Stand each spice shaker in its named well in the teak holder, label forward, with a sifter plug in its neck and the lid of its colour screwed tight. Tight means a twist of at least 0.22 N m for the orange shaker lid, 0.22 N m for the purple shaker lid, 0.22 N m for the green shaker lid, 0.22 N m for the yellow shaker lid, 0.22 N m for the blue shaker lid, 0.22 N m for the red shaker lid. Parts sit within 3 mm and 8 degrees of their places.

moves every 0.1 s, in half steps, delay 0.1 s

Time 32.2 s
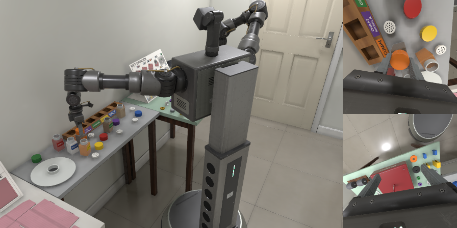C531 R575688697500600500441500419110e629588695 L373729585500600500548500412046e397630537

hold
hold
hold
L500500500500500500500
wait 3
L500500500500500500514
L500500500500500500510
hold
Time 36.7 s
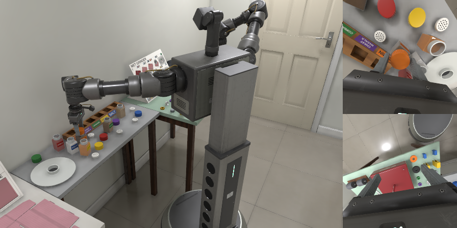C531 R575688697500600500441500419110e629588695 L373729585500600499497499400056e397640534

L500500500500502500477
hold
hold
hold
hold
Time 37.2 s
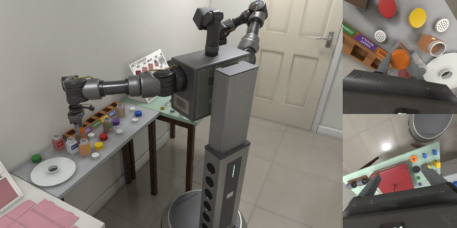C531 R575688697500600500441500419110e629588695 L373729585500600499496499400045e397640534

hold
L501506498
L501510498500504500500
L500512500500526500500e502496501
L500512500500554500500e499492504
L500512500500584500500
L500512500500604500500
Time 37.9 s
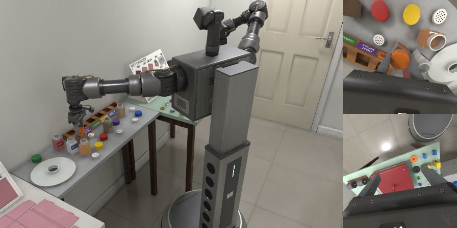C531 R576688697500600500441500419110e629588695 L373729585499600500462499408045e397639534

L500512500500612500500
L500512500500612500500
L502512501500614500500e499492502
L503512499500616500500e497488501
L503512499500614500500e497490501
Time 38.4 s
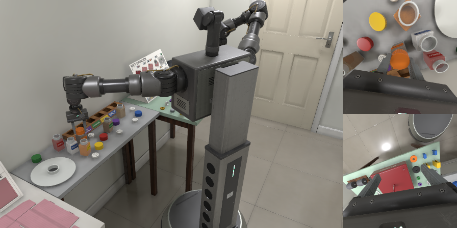C531 R576688697500600500441500419110e629588695 L373729585499600500401499483045e397636535

L501512498499612497500e498496506
L501512498499614497500e499492508
L501512498500616500500
L501512498500614500500
L501512496498614499500
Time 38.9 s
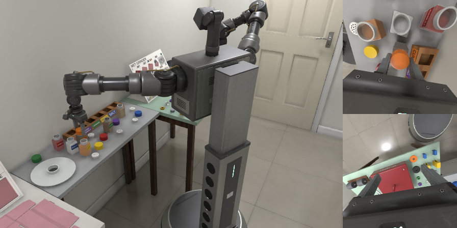C531 R576688697500600500441500419110e629588695 L373729585499600500433499574045e397634536

L501512496498614499500
L501512496500616500500e502488507
L501512496500616500500e500496504
L500512496498614499500e499506502
L500512496498612499500
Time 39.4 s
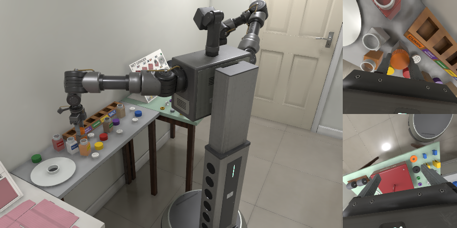C531 R576688697500600500441500419110e629588695 L373730585500600500528500596045e397632536

L500512496500614500500e501506503
L500512496500614500500e500504500
L500512496500614500500e500504500
L499512497500614500500e500510500
L499512497500614500500e500506500
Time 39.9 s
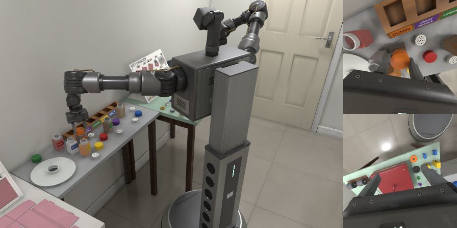C531 R576688697500600500441500419110e629588695 L373730585500600500596500527045e397632536

L499512497500614500500e500504504
L499512497500614500500e500504504
L499512497500614500500
L499512497500612500500
L499510497500596500500
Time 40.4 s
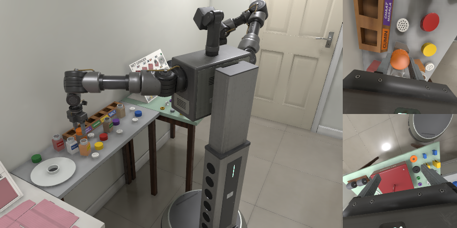C531 R576688697500600500441500419110e629588695 L373730585500600500575500433045e397631537

L499508497500574500500
L499506497500544500500
L499504497
L499502497
hold
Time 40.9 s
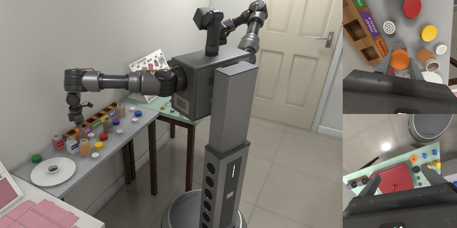C531 R575688697500600500441500419110e629588695 L373730585500600500547500412045e397630537

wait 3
L501498498
L501496498500496500500
L500496500500474500500
L500496500500448500500
L500498500500420500500
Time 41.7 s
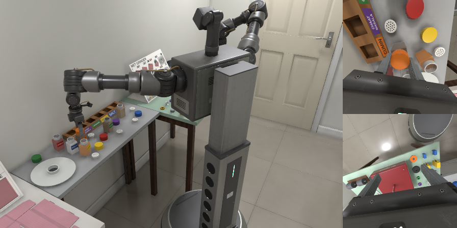C531 R575688697500600500441500419110e629588695 L373729584500600500563500422045e397631537

L502498501500400500500
L502500501500392500500
L503500499500390500500e500506494
L503500499500390500500
L502498501500388500500
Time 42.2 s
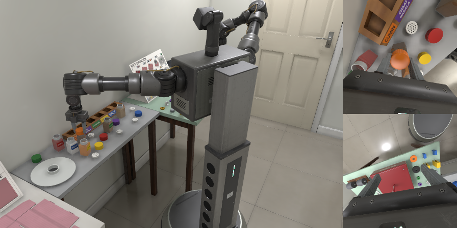C531 R575688697500600500441500419110e629588695 L373729584500600500600500505045e397633535

L502498501500388500500
L499500502499390502500
L500500500499390502500
L502500501500390500500e501504498
L502498501500390500500
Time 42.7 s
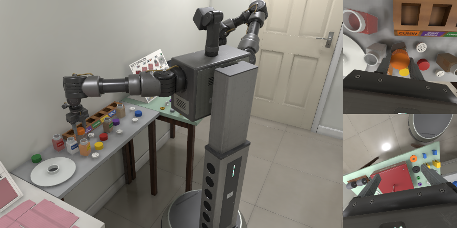C531 R575688697500600500441500419110e629588695 L373729585500600500551500586045e397636534

L501498503500390500500
L499500502500390500500
L499500502500390500500
L500500500500390500500
L500498500500394500500e500500500
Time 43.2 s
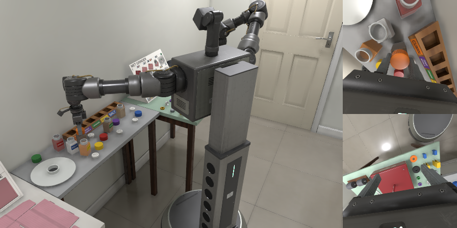C531 R575688697500600500441500419110e629588695 L373729585500600500455500589045e397639534

L500500500500408500500
L499502502500428500500
L500504500500458500500
L500502500500486500515
L500500500500498500510
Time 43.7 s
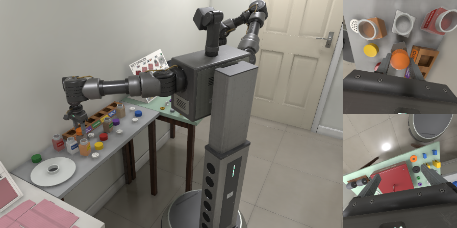C531 R575688697500600500441500419110e629588695 L373730585500600500416500554045e397640534

hold
hold
hold
L500500500503492499500
L499500497508480497500
L499500497513464494500
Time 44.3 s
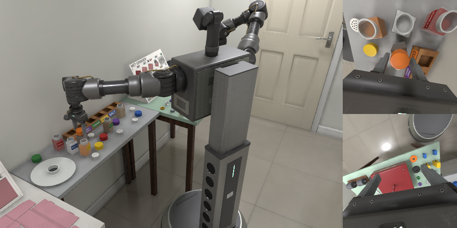C531 R575688697500600500441500419110e629588695 L373730585501600501414500550055e397640533

L501500498517454494500
L500498500515460495500
L500498500510472495500
L501500503505486498500
hold
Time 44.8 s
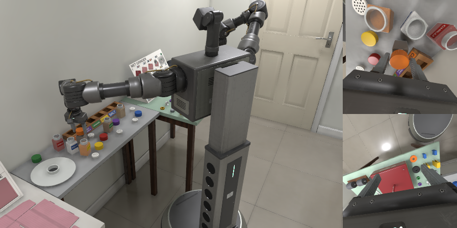C531 R575688697500600500441500419110e629588695 L373730585503599513402500521055e398641526

L500500500
hold
hold
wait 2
L500500500500500500477
hold
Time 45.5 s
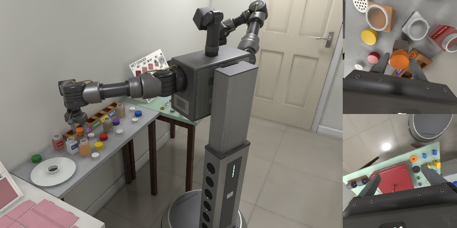C531 R575688697500600500441500419110e629588695 L373730585503599513402500521055e399641526

hold
hold
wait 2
L500502500
L500508500
L500510500500512500500
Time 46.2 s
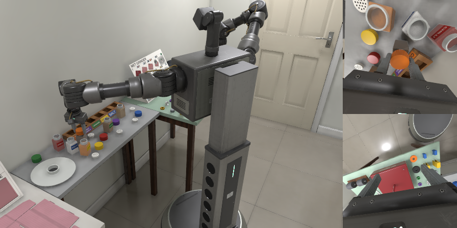C531 R575688697500600500441500419110e629588695 L373730585503599513402500521046e399641526

L500512500500536500500
L500512500500562500500
L503512499500584500500
L503512499500598500500e494492532
L503512499500602500500e491488540
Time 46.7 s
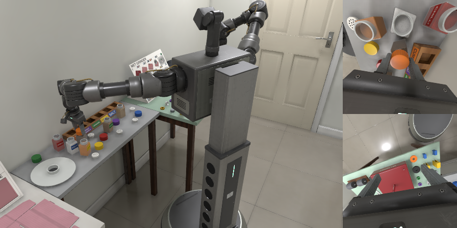C531 R576688697500600500441500419110e629588695 L373730585509599510429499571046e398640530

L501512498500602500500
L501512498500602500500
L501512498500594500500
L501512498500578500500
L501504498500552500500
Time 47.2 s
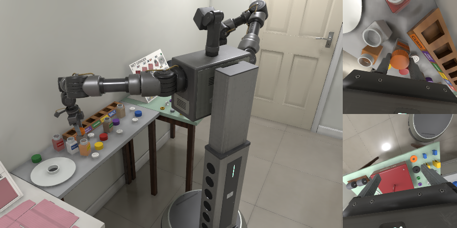C531 R576688697500600500441500419110e629588695 L373730585513599500504500600046e397638540

L501492498
L497476501500482500500e501484492
L496460509500440500500e501474485
L495456518500410500500e501478481
L495462526500396500500
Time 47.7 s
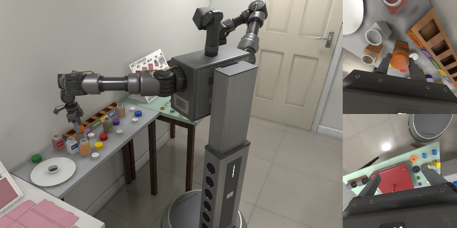C531 R575688697500600500441500419110e629588695 L373724587513599503477500597046e397634538

L491474531500390500500
L483484532501388498500
L478490530501388498500
L475490527500386500500
L474490524500388500500
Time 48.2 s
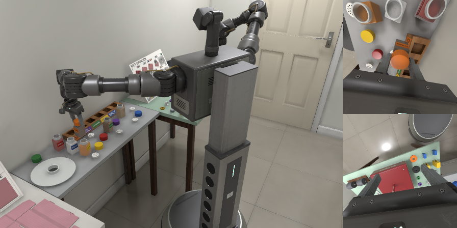C531 R575688697500600500441500419110e629588695 L368719594504599513406500533046e397636536

Re502500501 L473490522500388500500e498502510
L469492518500388500500e497500518
L468492518500390500500e498492527
L463492518502392501500e498492533
Re500498500 L461492519502396501500e499488547
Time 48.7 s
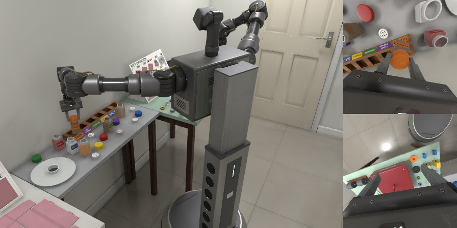C531 R575688697500600500441500419110e629588695 L360717600491599511422500438046e397635542

L465496514500416500500e500488549
L471498515500448500500
L481500510499474502500
L492502503499490502500
hold
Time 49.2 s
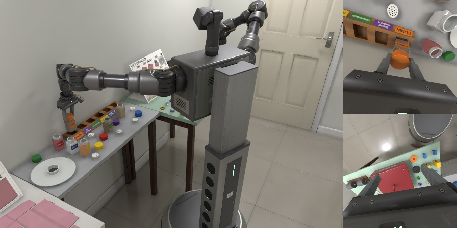C531 R575688697500600500441500419110e629588695 L354717603487599506456500410046e397634551

hold
hold
hold
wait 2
L502510501500498500500
L502520501
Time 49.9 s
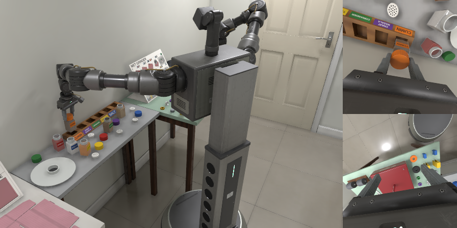C531 R575688697500600500441500419110e629588695 L354717603487599506456500410046e397634551

L502530501
L502532501
L502532501
L500528500
L500524500
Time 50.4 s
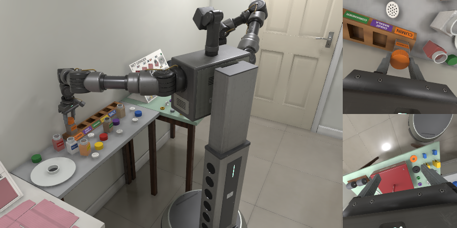C531 R575688697500600500441500419110e629588695 L354725603487599506456500410046e397639552

L500520500
L500512500
hold
hold
hold
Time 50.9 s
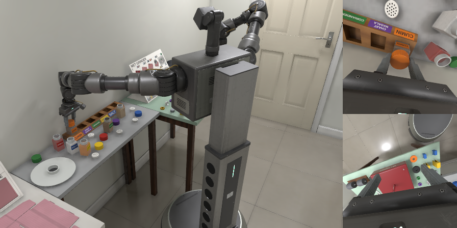C531 R576688697500600500441500419110e629588695 L354727603487599506456500410046e397640553

L501508498501504498500
L501508498501508498500
L500508500500514500500
L500508500500518500500
L500508500500520500500
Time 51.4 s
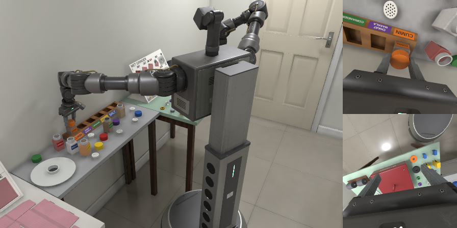C531 R576688697500600500441500419110e629588695 L354727603487599507450500413046e397640552

L500508500500520500500
L500508500501518498500
L500508500501514498500
L502508501500510500500
L498502499500500500500
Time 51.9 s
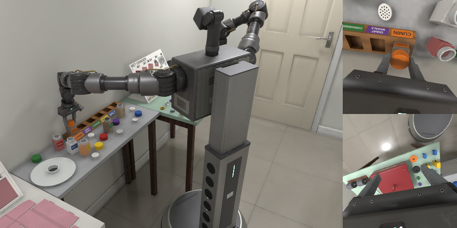C531 R576688697500600500441500419110e629588695 L354727603488599508440500420046e397640552

hold
hold
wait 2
L499502502500500500514
hold
hold
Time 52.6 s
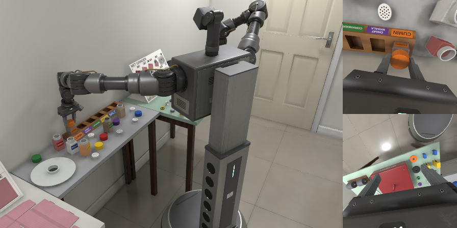C531 R575688697500600500441500419110e629588695 L354727603489599508440500420046e397640552

hold
L501498498
L508492497
L518484492
L541482481500498500500
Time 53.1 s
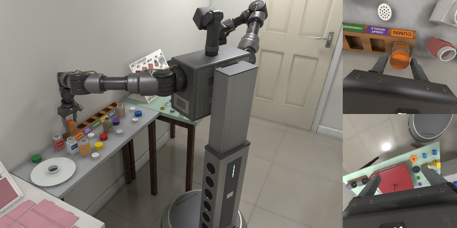C531 R575688697500600500441500419110e629588695 L355727603489599508440500420060e397639550

L570486469499496497500
L590490459498494495500
L597496453496494494500
L596500444496492494500
L591502434497492492500e510498429
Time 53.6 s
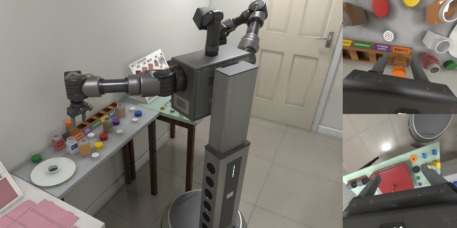C531 R575688697500600500441500419110e629588695 L374724593490599506444499417060e397638532

L579500423497490492500e513494426
L567500414497490492500e516494425
L558504404495490492500
L548508403497492492500
L539520410497492492500
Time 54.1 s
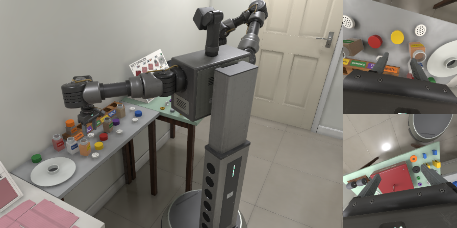C531 R575688697500600500441500419110e629588695 L392724572495600502451499413060e402638511

L531536424497494492500
L521556444498494495500
L513568464499496497500
L508560479499496497500
L504544491
